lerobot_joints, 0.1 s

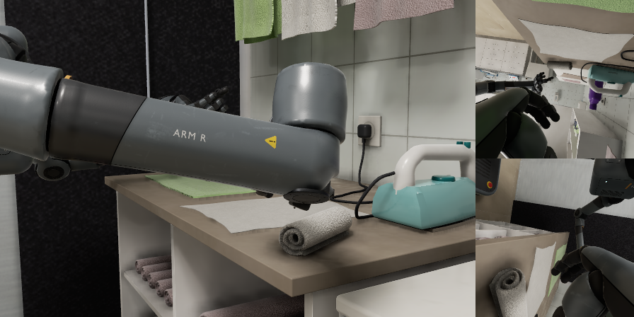R joints -31 79 18 88 -30 77 13, 447 -440 961, 77 36 -52, -42 91 0, 78, tips 17 0 123, 28 95 125, 6 94 125, -17 95 121. L joints 24 38 -14 95 -51 58 -24, 583 72 1101, 57 -68 46, 48 73 49, 60, tips 17 -8 124, 27 -85 125, 6 -86 125, -16 -85 121. Torso joints 593. Camera 63 -979 1072, 47 88 -10, 88 -47 -1
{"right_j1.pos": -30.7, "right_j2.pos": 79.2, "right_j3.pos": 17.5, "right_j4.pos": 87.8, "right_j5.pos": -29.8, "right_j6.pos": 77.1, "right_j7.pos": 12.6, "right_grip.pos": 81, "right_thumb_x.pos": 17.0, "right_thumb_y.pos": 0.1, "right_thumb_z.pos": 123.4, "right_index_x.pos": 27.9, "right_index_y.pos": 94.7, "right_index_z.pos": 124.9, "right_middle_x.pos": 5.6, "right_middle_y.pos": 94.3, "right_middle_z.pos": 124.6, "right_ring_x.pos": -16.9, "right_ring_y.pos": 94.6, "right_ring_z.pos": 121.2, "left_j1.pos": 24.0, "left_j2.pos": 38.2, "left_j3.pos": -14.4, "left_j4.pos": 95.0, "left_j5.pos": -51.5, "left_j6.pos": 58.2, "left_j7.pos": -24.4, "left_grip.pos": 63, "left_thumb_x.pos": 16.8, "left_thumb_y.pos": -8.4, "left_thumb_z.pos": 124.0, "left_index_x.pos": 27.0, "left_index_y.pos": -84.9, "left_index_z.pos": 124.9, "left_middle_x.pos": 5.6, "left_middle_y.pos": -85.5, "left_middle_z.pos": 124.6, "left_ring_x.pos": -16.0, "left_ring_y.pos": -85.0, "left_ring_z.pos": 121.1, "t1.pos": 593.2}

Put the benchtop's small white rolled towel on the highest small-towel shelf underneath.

{"right_j1.pos": -27.2, "right_j2.pos": 79.6, "right_j3.pos": 12.6, "right_j4.pos": 87.0, "right_j5.pos": -30.0, "right_j6.pos": 75.4, "right_j7.pos": 11.6, "right_grip.pos": 71, "right_thumb_x.pos": 17.0, "right_thumb_y.pos": 6.1, "right_thumb_z.pos": 123.4, "right_index_x.pos": 28.0, "right_index_y.pos": 90.7, "right_index_z.pos": 124.9, "right_middle_x.pos": 5.6, "right_middle_y.pos": 89.3, "right_middle_z.pos": 124.6, "right_ring_x.pos": -17.0, "right_ring_y.pos": 90.8, "right_ring_z.pos": 121.2, "left_j1.pos": 24.0, "left_j2.pos": 38.2, "left_j3.pos": -14.4, "left_j4.pos": 94.9, "left_j5.pos": -51.5, "left_j6.pos": 58.2, "left_j7.pos": -24.4, "left_grip.pos": 63, "left_thumb_x.pos": 16.9, "left_thumb_y.pos": -8.0, "left_thumb_z.pos": 124.0, "left_index_x.pos": 26.9, "left_index_y.pos": -85.1, "left_index_z.pos": 124.9, "left_middle_x.pos": 5.6, "left_middle_y.pos": -86.0, "left_middle_z.pos": 124.6, "left_ring_x.pos": -16.3, "left_ring_y.pos": -84.8, "left_ring_z.pos": 121.1, "t1.pos": 593.2}
